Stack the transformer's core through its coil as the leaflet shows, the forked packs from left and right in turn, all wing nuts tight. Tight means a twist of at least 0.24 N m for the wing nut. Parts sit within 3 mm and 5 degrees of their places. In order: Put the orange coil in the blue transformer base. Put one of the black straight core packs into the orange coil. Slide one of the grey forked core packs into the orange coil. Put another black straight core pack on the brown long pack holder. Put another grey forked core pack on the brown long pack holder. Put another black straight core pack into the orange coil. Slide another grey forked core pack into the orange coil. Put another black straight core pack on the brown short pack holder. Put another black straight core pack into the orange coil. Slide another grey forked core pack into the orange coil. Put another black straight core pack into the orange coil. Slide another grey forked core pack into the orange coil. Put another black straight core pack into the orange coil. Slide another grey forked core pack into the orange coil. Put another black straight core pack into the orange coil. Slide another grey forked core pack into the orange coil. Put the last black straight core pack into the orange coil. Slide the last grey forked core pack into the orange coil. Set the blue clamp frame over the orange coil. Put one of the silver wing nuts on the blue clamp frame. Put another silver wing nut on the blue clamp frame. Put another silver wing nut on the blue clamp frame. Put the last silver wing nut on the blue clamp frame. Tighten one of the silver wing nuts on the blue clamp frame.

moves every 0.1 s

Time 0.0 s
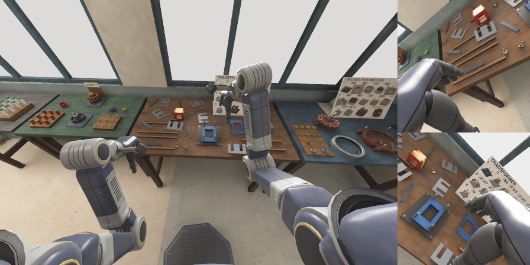C551 R530596357500600500490500600096t515488623i521606624m504606625r487607622l472604602e554613301 L440618316500600500510500400096t515512623i521394624m504394625r487393622l472396602e445635255

R500501499 L500501499
B502500500
B507500498
B515500496
B522501495
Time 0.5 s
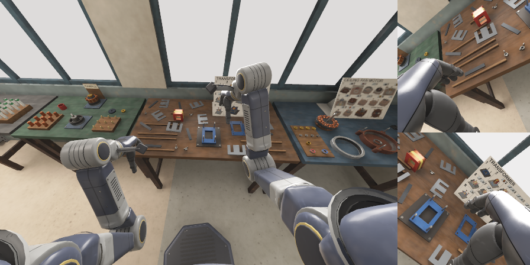C549 R528592362500600500490500600096t515488623i521606624m504606625r487607622l472604602e553609305 L438614321500600500510500400096t515512623i521394624m504394625r487393622l472396602e444631259

R500502502 B529501494
B535501492
B540501491
B545501490
B549501489
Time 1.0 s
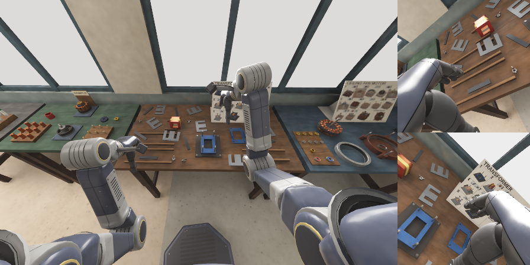C549 R530593363500600500490500600096t515488623i521606624m504606625r487607622l472604602e555609305 L440615322500600500510500400096t515512623i521394624m504394625r487393622l472396602e446631258

B552501488
B555501487
B556501487
B556502487
B556502487
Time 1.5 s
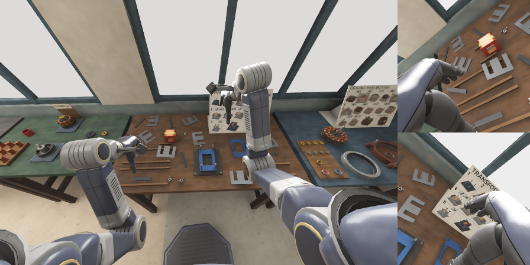C549 R527595365500600500493500600096t515488623i521606624m504606625r487607622l472604602e550611306 L436617326500600500507500400096t515512623i521394624m504394625r487393622l472396602e441633261

B555501488
B552501488
B549501489
B544501490
B539501491
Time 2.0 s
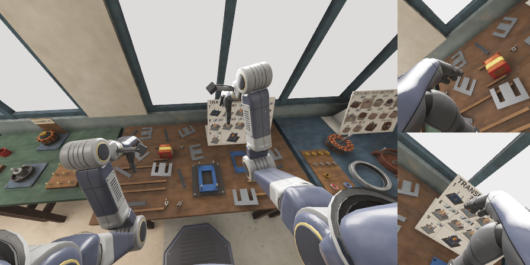C549 R525595360500600500490500600096t515488623i521606624m504606625r487607622l472604602e549611302 L435617319500600500510500400096t515512623i521394624m504394625r487393622l472396602e441633255

B534501492
B528501494
B521501495
B514501496
hold
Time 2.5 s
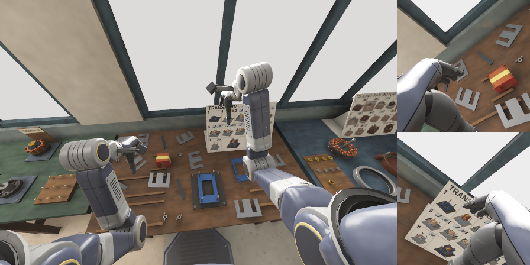C550 R530591356500600500491500600096t515488623i521606624m504606625r487607622l472604602e555607299 L440613315500600500509500400096t515512623i521394624m504394625r487393622l472396602e446630253

hold
hold
hold
hold
hold
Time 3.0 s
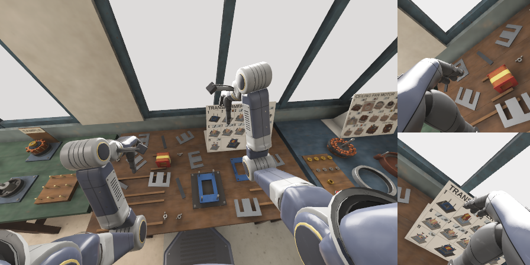C550 R530589359500600500490500599096t515488623i521606624m504606625r487607622l472604602e555606303 L440611317500600500510500401096t515512623i521394624m504394625r487393622l472396602e447628256

L500501500
hold
hold
hold
R509501494t500501501i500499501m500498500r500498500l500499501e526496501
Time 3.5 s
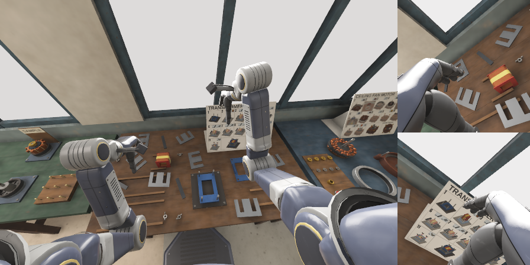C550 R530589358500600500489500599096t515488623i521606624m504606625r487607622l472604602e555606303 L440611317500600500510500401096t515512623i521394624m504394625r487393622l472396602e447628256

R520504488t500510501i500490501m500490500r500490500l500493504e544497497
R531506481500499500500t500512501i500487501m500488500r500488500l500492504e547500490
R536506477t500515501i500487500m500488500r500488500l501492504e544502484
R537506476t500513500i500488500m500488500r500488500l501491504e540503479
R535506476500499500500t500505500i500498500m500499500r500493500e533505477
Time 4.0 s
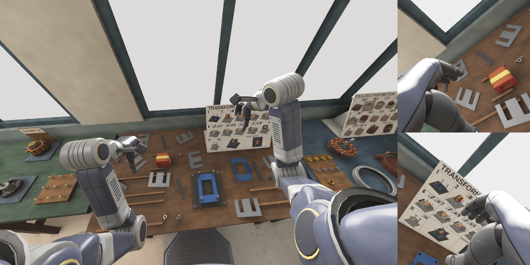C550 R548592348500600500488500599066t515507624i521587625m504589625r488589622l473592608e579606295 L440611317500600500510500401096t515512623i521394624m504394625r487393622l472396602e446628256

R535507476t501516499i500492500m500495499r500494500l500493502e527507475
R536508476499499500500t500501500i500499500m500499500e523508474
R536508477t500514499i500492500m500495500e524506471
R536507477500499500500t499495500i500501500m500497500e528502467
R536507477i500501500m500497500e531499462
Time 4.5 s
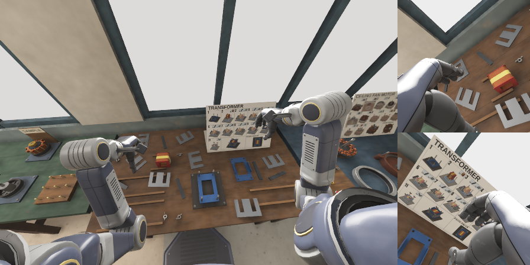C550 R568596335500600500486500599054t515515624i521583625m504585625r488585622l472587609e593611278 L441611317500600500510500401096t515512623i521394624m504394625r487393622l472396602e447628256

R536507477500499500500e529496459
R535507476e524496458
R535507476499499500500e513501462
R535508476e502506469
R535509476500499500500e497508473
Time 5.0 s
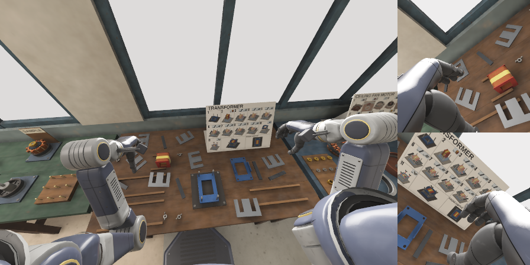C550 R587600323500600500485500599060t515509624i521584625m504584625r488585622l472587609e601612257 L440611317500600500510500401096t515512623i521394624m504394625r487393622l472396602e446628256

R535508476500499500500
R536507476
R537507476500499499500
R536508476
R533507478500499500500
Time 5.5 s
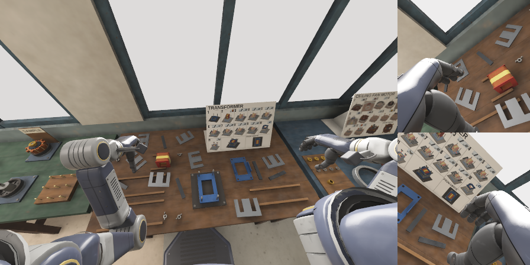C550 R607604310500600501483499599060t515509624i521584625m504584625r488585622l472587609e599615245 L440611317500600500510500401096t515512623i521394624m504394625r487393622l472396602e446628256

R528506481
R521504486
R514502490
R506501494
hold
